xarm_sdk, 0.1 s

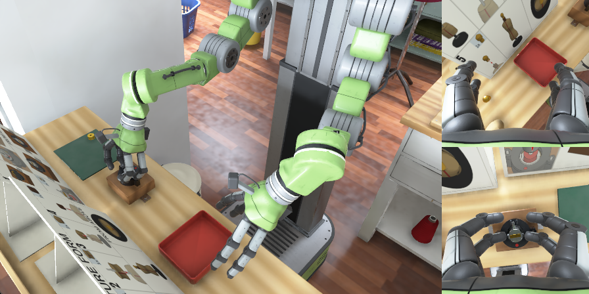R 579 -149 67, 38 -3 -93, -8 -100 0, 33, tips 19 -24 131, 18 24 131, -18 23 130, -18 -24 130. L 565 223 166, 47 -36 -81, -74 -66 -13, 126, tips 18 74 147, 18 -74 147, -18 -74 147, -18 74 147. Base. Camera 864 494 781, -52 -51 -68, -71 71 1
right.set_servo_cartesian([578.9, -148.9, 66.7, 179.9, -22.3, -4.6])
right.set_gripper_position(222)
right.move_thumb(18.7, -24.4, 130.7)
right.move_index(18.4, 24.5, 130.8)
right.move_middle(-18.4, 23.3, 130.1)
right.move_ring(-18.4, -23.6, 130.3)
left.set_servo_cartesian([565.1, 223.3, 166.0, -170.7, -35.0, -53.6])
left.set_gripper_position(850)
left.move_thumb(18.4, 74.0, 146.6)
left.move_index(18.4, -74.1, 146.5)
left.move_middle(-18.4, -74.1, 146.5)
left.move_ring(-18.4, 74.1, 146.5)
base.move(0.0, 0.0, 0.0)

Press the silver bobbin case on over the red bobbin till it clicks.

right.set_servo_cartesian([578.9, -148.9, 66.9, 179.9, -22.3, -4.6])
right.move_thumb(18.7, -24.3, 130.7)
right.move_index(18.4, 24.6, 130.7)
right.move_middle(-18.4, 23.8, 130.3)
right.move_ring(-18.4, -24.2, 130.5)
left.set_servo_cartesian([564.9, 223.2, 166.2, -170.7, -35.1, -53.7])
base.move(0.0, 0.1, 0.0)
